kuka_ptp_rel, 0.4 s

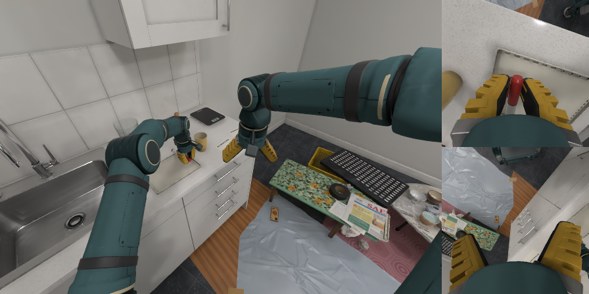R joints -22 15 3 105 -20 71 34, 459 -74 312, 0 0 -100, 0 100 0, 87. L joints -4 63 -8 54 -11 63 58, 721 169 67, 1 -5 -100, -79 61 -4, 17. Torso joints 161. Camera 95 1 658, 77 1 -64, 1 -100 0

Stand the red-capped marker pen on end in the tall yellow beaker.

R: PTP_REL {A1 0.01, A2 -0.05, A3 0.00, A4 0.04, A5 0.00, A6 -0.01, A7 0.00}
L: PTP_REL {A1 2.32, A2 -3.60, A3 2.80, A4 0.40, A5 6.24, A6 -0.93, A7 4.42}
L: GRIP(12.7)
